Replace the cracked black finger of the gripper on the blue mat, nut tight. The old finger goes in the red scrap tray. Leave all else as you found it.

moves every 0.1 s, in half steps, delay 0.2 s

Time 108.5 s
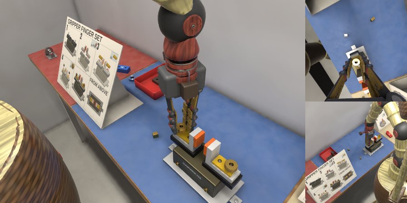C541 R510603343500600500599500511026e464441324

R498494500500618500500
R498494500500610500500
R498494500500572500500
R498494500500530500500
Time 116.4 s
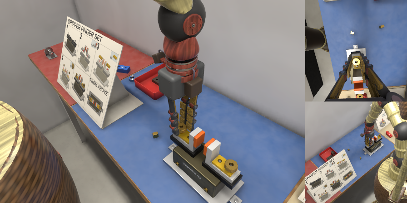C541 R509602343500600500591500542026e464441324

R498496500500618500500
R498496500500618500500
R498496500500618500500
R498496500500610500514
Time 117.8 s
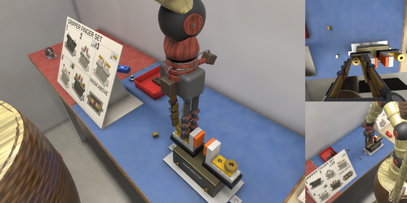C541 R510602343500600500561500421035e464441323

R496498500500382500500
R496498500500382500500
R496496500500382500500
R498496500500382500500
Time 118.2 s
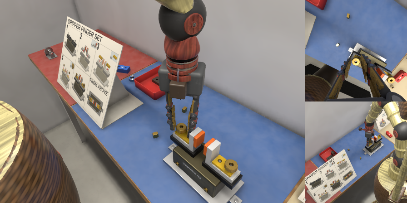C541 R510602343500600500599500489035e464441324

R498496500500382500500
R496498498500382500500
R496496500500382500500
R496496500500382500500
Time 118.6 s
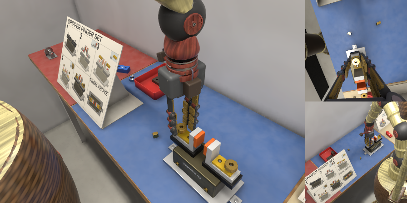C541 R510602343500600500575500566035e464441324

R498496500500382500500
R498496500500382500500
R498496500500384500500
R498496500500384500500
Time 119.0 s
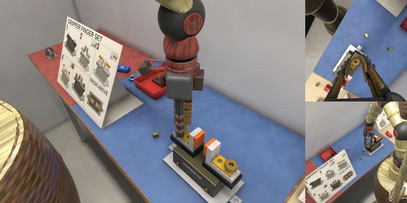C541 R509602343500600500502500600035e463441324

R496498498500382500500
R496498498500382500500
R496498498500382500500
R498496500500382500500
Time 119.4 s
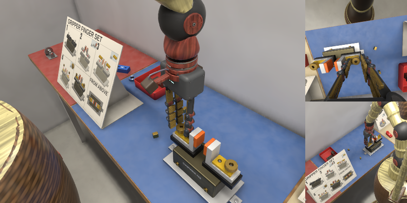C541 R509602343500600500428500570035e464441324

R498496500500382500500
R498496500500382500500
R498496500500382500500
R498496500500382500500
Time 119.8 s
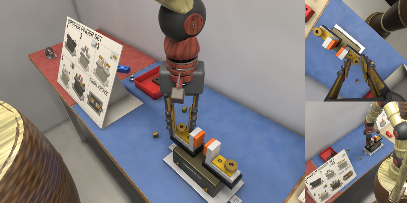C541 R509602343500600500400500494035e464441324

R496498500500382500500
R496498500500382500500
R496496500502382500500
R496496500502382500500
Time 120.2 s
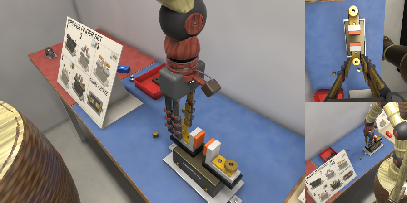C541 R509602343500600500437499423035e464441324

R496496498500390498500
R496496498500428498500
R496496500500470500500
R498496500
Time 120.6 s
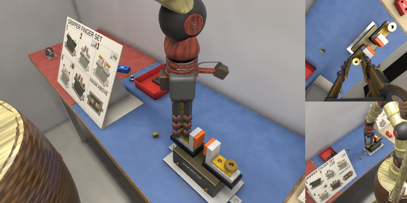C541 R509602343500600500510500400035e463441323

R498496500500500500479
hold
hold
hold
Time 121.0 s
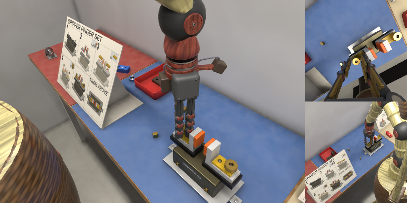C541 R509602343500600500516500401035e463441323

hold
hold
hold
hold
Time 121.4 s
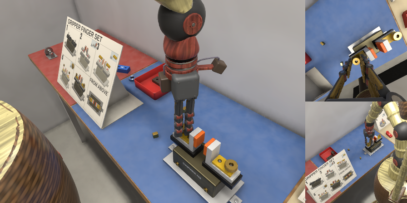C541 R509602343500600500516500401026e463441323

R498496500500508500500
R498498500500546500500
R498498498500588500500
R498498498500614500500
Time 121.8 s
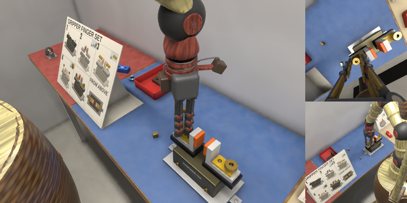C541 R509602343500600500511500401026e463441323

R498498498500618500500
R498498498500618500500
R496498498500618500500
R496498498500618500500
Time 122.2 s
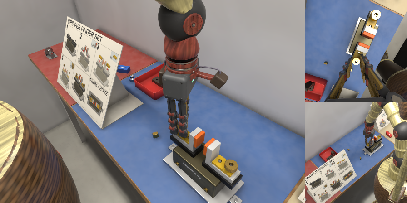C541 R509602343500600500438500421026e464441323

R496496498500618500500
R496496498500618500500
R496496498500618500500
R496496498500618500500
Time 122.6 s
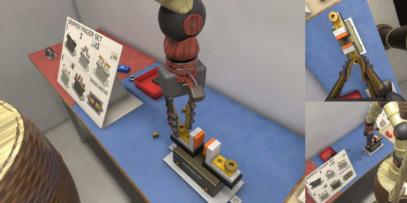C541 R509602343500600500400500492026e463440323

R496496498500618500500
R496496500500618500500
R496496500500618500500
R496496500500618500500
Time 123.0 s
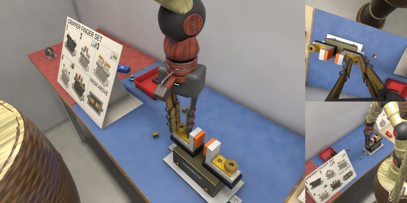C541 R510602343500600500427500568026e463440323

R496496500500618500500
R496496500500618500500
R496496500500618500500
R498496502500618500500
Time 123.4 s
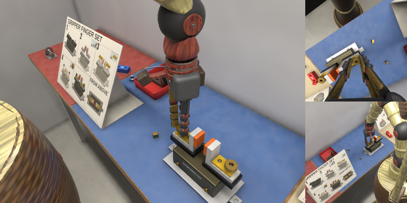C541 R510602343500600500501500600026e463441323

R498496502500618500500
R498496502500618500500
R498496502500618500500
R498496502500618500500
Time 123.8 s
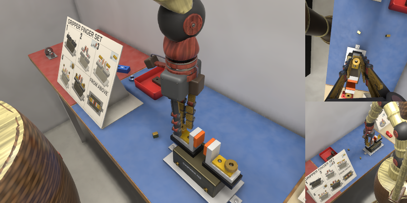C541 R510602343500600500574500567026e463441324

R498496502500618500500
R498496502500618500500
R498496502500618500500
R498496502500618500500
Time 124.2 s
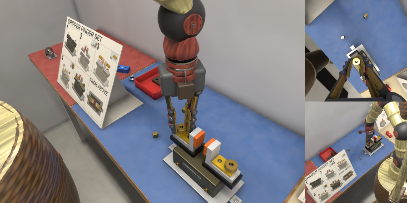C541 R509602343500600500600500491026e463441324

R498494500500610500515
R498494500500572498509
R498494500500530498500
hold
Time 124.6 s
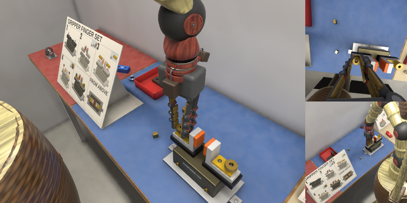C541 R509602343500600500564500424026e463441324

R498496500500500500500
hold
hold
hold
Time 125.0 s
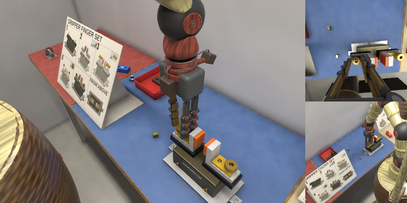C541 R509602343500600500560500420035e463441324

R496496498500456500500
R496496498500412500500
R498496500500390500500
R498496500500388500500
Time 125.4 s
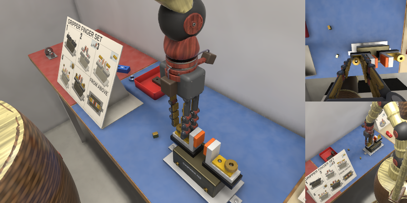C541 R510602343500600500574500433035e463441323

R498496500500388500500
R496498500500388500500
R496496500500388500500
R496496500500386500500
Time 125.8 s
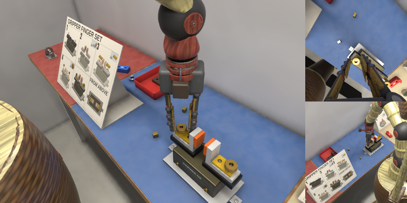C541 R510602343500600500600500504035e463441324

R498496498500386500500
R498498498500388500500
R498498500500388500500
R496496500500388500500
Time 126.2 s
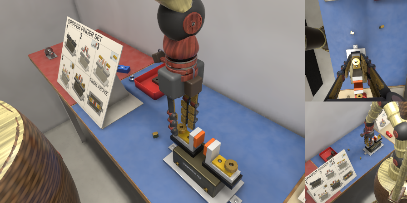C541 R510602343500600500567500574035e463441323

R496496500500388500500
R498496500500388500500
R498498500500388500500
R498498500500388500500
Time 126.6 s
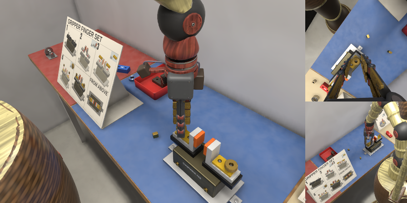C541 R509602343500600500495500600035e463441323

R496498498500388500500
R498496498500386500500
R498496500500386500500
R498496500500388500500
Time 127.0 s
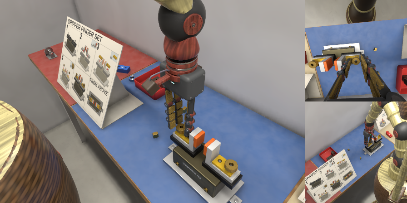C541 R509602343500600500425500567035e463441323

R496498500500388500500
R496498498500388500500
R496496500500388498500
R498496500500394498500
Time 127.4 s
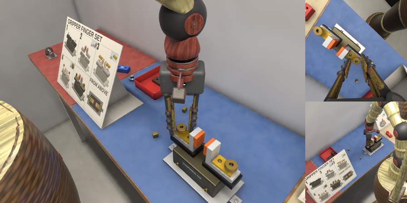C541 R509602343499600500400499493035e464441323

R498496500500432500500
R498498500500472500500
hold
R496496500500500500479
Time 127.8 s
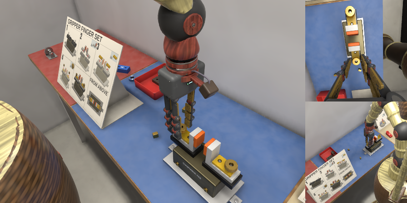C541 R509602343500600500421500439035e464441323

hold
hold
hold
hold
